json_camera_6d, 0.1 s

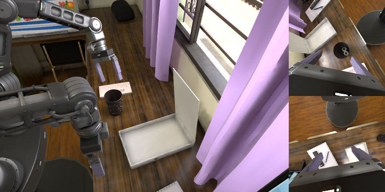R -143 182 594, -1 69 72, -23 -70 67, 110. L -170 -89 974, 26 90 35, -83 2 56, 110. Camera 1623, 1 -69 -72
{"right": {"position": [-0.143, 0.182, 0.594], "rotation": [-0.973, 0.162, -0.165, -0.231, -0.705, 0.671], "gripper": 0.110}, "left": {"position": [-0.170, -0.089, 0.974], "rotation": [-0.496, 0.440, -0.749, -0.827, 0.024, 0.562], "gripper": 0.110}}

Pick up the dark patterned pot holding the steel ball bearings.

{"right": {"position": [-0.143, 0.182, 0.594], "rotation": [-0.973, 0.163, -0.164, -0.231, -0.704, 0.671], "gripper": 0.110}, "left": {"position": [-0.179, -0.086, 0.989], "rotation": [-0.387, 0.388, -0.837, -0.871, 0.146, 0.470], "gripper": 0.110}}
